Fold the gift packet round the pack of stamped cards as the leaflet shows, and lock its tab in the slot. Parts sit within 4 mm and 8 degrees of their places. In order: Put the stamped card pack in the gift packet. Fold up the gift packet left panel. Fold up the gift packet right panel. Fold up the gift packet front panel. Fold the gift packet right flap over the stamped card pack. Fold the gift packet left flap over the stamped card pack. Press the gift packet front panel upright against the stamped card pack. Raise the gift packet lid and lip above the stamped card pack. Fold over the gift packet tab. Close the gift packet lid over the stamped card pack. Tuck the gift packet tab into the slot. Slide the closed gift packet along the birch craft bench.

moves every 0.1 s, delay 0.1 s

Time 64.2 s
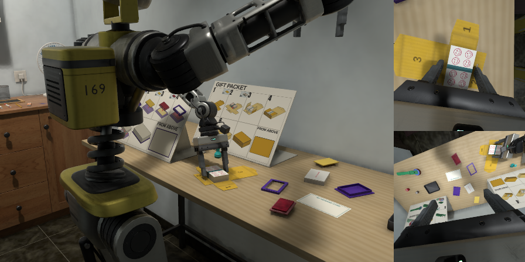C515 R575500474500600500438500579110e557478412 L514612516513594468408500461080e458519567

hold
hold
L498500504503500502500
L497500509506500503500
L495499513508500503500
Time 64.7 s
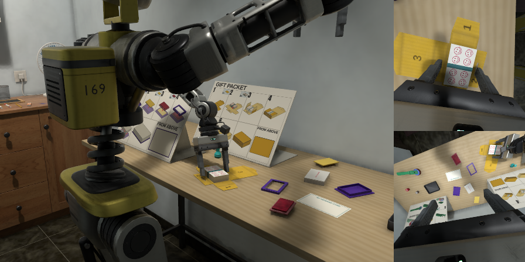C515 R575500474500600500438500579110e557478412 L513612518511595472408499460079e459517566

L494499514509500504500
L494500515510499504500e503495498
Re500500500 L494501516510499504500e501500499
L494502516510500505500
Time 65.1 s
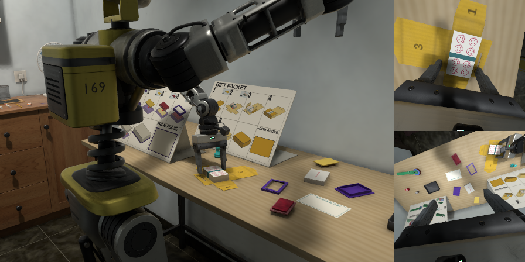C515 R575500474500600500438500579110e557477412 L511612524506599486408500460079e460515566

L493503515510500505500
L495501514509500504500e503498498
L494502512507500503500
L497502508
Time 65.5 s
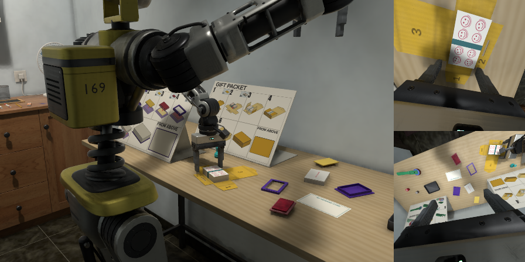C515 R575500474500600500438500579110e557477412 L508613530500600498408499460079e462514565

hold
hold
hold
L500500499501500500500
L499501499
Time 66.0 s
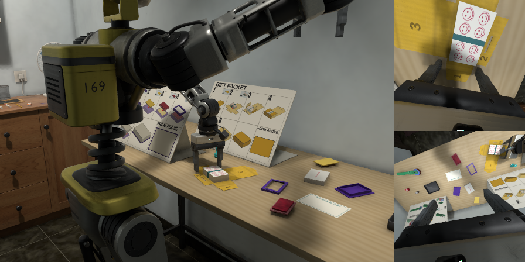C515 R575500474500600500438500579110e558477412 L508613531500600499408500460079e462515565

L498502499
L498502500
L499502500
L500502500
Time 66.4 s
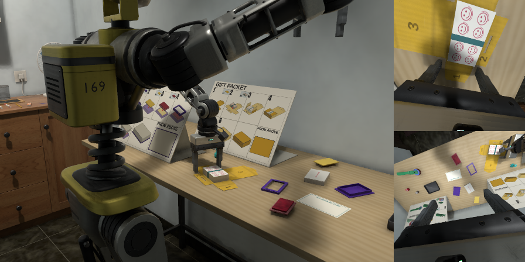C515 R575500474500600500438500579110e557477412 L508614530500600500408500460079e462515565

hold
L500501500
L500501500
hold
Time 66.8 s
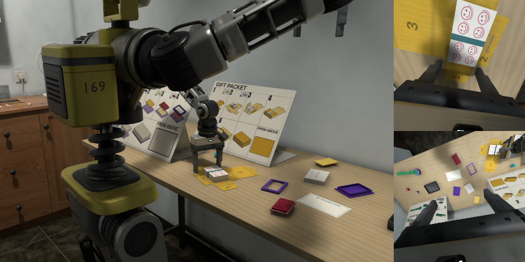C515 R575500474500600500438500579110e557477412 L508614530500600500408500460079e462515564

L500502500
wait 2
L500502500
hold
L500500500
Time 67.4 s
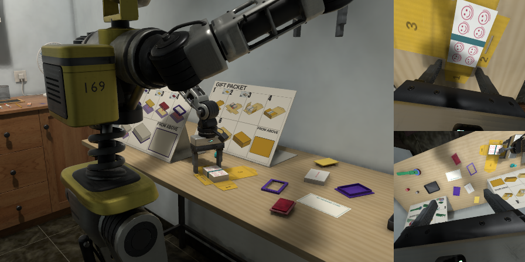C515 R575500474500600500438500579110e557477412 L508614530500600500408500460079e462515564

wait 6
L500501500
hold
L500502500
hold
hold
L500502500500500500497
L500502500500500500508
L500502500500500500497
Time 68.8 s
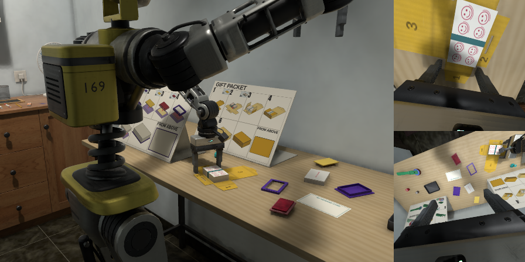C515 R575500474500600500438500579110e557477412 L508614530500600500408500460076e462515564

L500501500
L500501500500500500497
hold
L500501500500500500497
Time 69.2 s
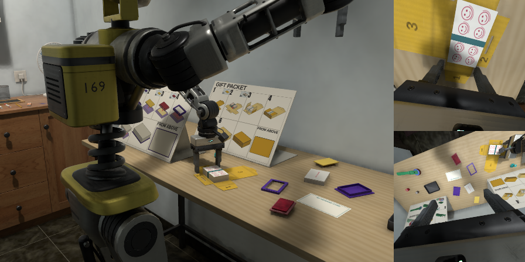C515 R575500474500600500438500579110e558477412 L508615530500600500408500460071e462516564

hold
L500501500500500500497
hold
L500501500500500500497
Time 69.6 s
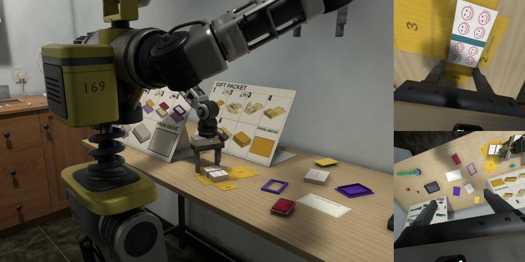C515 R575500474500600500438500579110e557477412 L508615530500600500408500460064e462516564

hold
hold
L500501500500500500496
L500502500500500500508
hold
L500501500
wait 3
L500501500503500501500
L500500500506500503500e507503495
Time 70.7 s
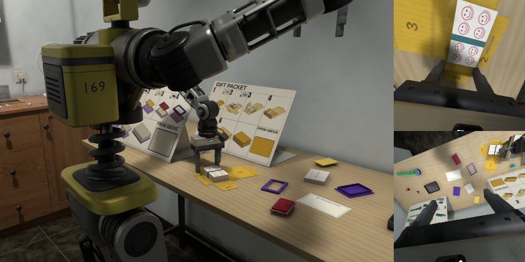C515 R575500474500600500438500579110e557477412 L508614530499600501408500460065e463515564

L500499500508500504500
L500499500509500504500e510505493
L500499500510500504500
L500498500510500504500
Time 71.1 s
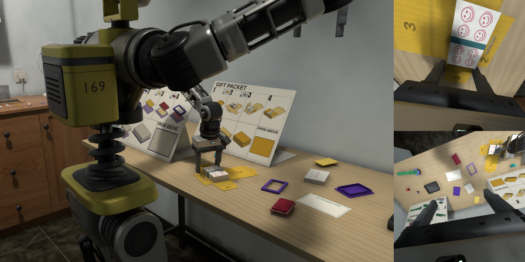C515 R575500474500600500438500579110e558477412 L508614530494599512409500460065e466517562

L500498500510500504500
L500498500511500505500
L501498499511500505500
L501498499511500505500
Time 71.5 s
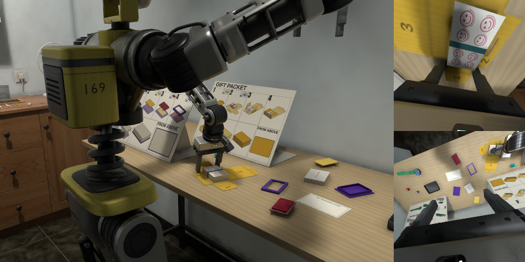C515 R575500474500600500438500579110e557477412 L508613530487595529409500459065e474517554

L500499499512500505500
L500499500512500505500
L500498500512500505500
L500498499512500505500e512510482
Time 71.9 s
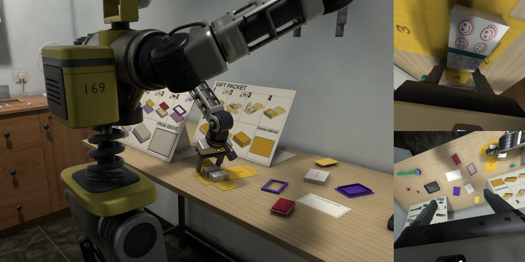C515 R575500474500600500438500579110e557477412 L508613530480587545409500459065e481519546

L500499499511500505500e509515484
L501499499511500505500
L501499499511500505500
L500499499510500505500
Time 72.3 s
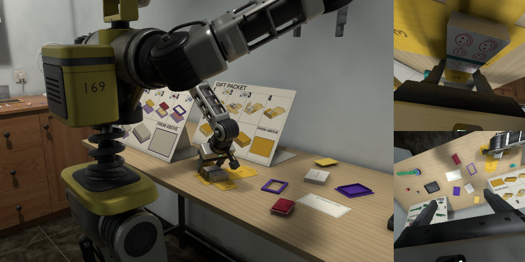C515 R575500474500600500438500579110e557477412 L508612530475578557409500459065e484523541

L500499500509500504500e506511485
L500499500509501504500
L500500499508501503500e502514488
L500500499507500503500
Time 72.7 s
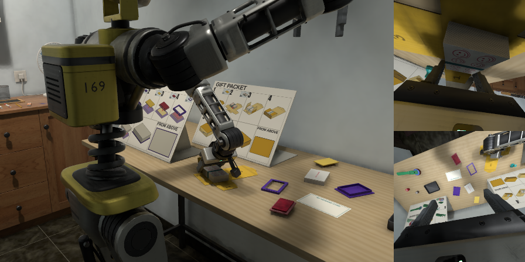C515 R575500474500600500438500579110e558477412 L508612529470567568408500460065e487528533

hold
hold
L500499500
hold
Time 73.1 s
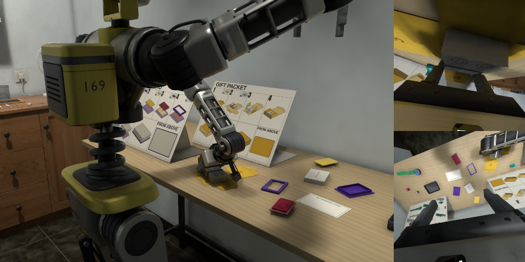C515 R575500474500600500438500579110e558477412 L508612529469564570409500460065e488530531

hold
L500500500500500500517
hold
hold
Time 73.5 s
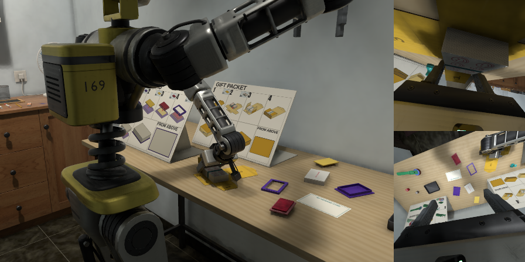C515 R575500474500600500438500579110e558477412 L508612529469564570409500459082e488530531

hold
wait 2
L502499496497500499500
L504499493494500497500
L505498491492500496500
